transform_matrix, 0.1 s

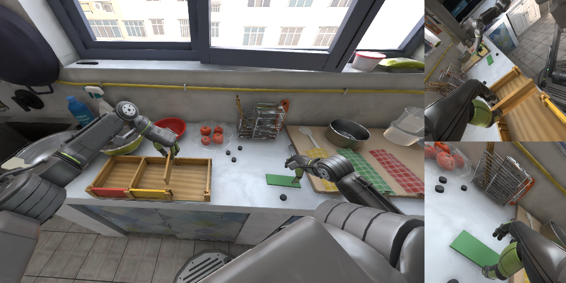R 257 -496 72, 0 0 -100, 86 -50 0, 66, tips 15 6 125, 24 88 126, 6 88 125, -10 40 66, -21 39 59. L 506 -34 158, -2 -3 -100, 47 88 -4, 3, tips 16 -37 124, 22 -56 126, 6 -54 125, -10 -43 56, -22 -42 51. Base. Head -25 45. Camera 95 -37 614, 64 -30 -71, -42 -91 0
right matrix: 0.503 0.864 0.002 0.257 0.864 -0.503 0.004 -0.496 0.004 -0.001 -1.000 0.072; gripper: 0.066; thumb: 0.015 0.006 0.125; index: 0.024 0.088 0.126; middle: 0.006 0.088 0.125; ring: -0.010 0.040 0.066; little: -0.021 0.039 0.059
left matrix: -0.880 0.474 -0.021 0.506 0.474 0.880 -0.033 -0.034 0.003 -0.039 -0.999 0.158; gripper: 0.003; thumb: 0.016 -0.037 0.124; index: 0.022 -0.056 0.126; middle: 0.006 -0.054 0.125; ring: -0.010 -0.043 0.056; little: -0.022 -0.042 0.051
base: 0.000 0.000 0.000
head: -0.435 0.786

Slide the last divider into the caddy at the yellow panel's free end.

right matrix: 0.525 0.851 -0.003 0.249 0.851 -0.525 -0.001 -0.506 -0.002 -0.002 -1.000 0.057; gripper: 0.067; ring: -0.010 0.040 0.067; little: -0.021 0.039 0.060
left matrix: -0.874 0.485 -0.024 0.506 0.486 0.873 -0.034 -0.035 0.005 -0.041 -0.999 0.146; gripper: 0.000; thumb: 0.016 -0.065 0.111; index: 0.020 -0.039 0.120; middle: 0.005 -0.043 0.119; little: -0.021 -0.042 0.051
